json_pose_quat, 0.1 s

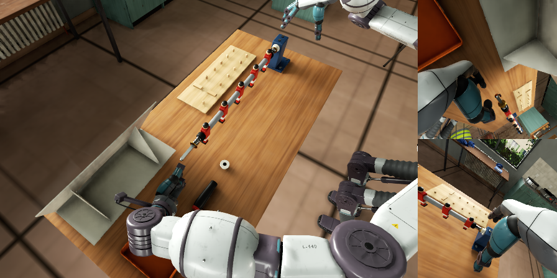R 690 -75 1063, 0 0 -100, 100 0 0, 119, tips 21 -14 152, 30 130 154, 6 130 155. L 752 627 921, 15 -99 -3, -12 -5 99, 22, tips 24 -29 133, 25 -88 135, 9 -54 93. Camera 502 851 1619, 30 -45 -84, -82 -57 1
{"right": {"position": [0.690, -0.075, 1.063], "rotation": [0.000, 0.707, 0.707, 0.000], "gripper": 0.119, "thumb": [0.021, -0.014, 0.152], "index": [0.030, 0.130, 0.154], "middle": [0.006, 0.130, 0.155]}, "left": {"position": [0.752, 0.627, 0.921], "rotation": [0.690, 0.717, 0.009, 0.096], "gripper": 0.022, "thumb": [0.024, -0.029, 0.133], "index": [0.025, -0.088, 0.135], "middle": [0.009, -0.054, 0.093]}}

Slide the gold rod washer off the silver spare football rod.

{"right": {"position": [0.689, -0.075, 1.064]}, "left": {"position": [0.762, 0.606, 0.923], "rotation": [0.707, 0.699, 0.026, 0.099], "middle": [0.009, -0.054, 0.092]}}
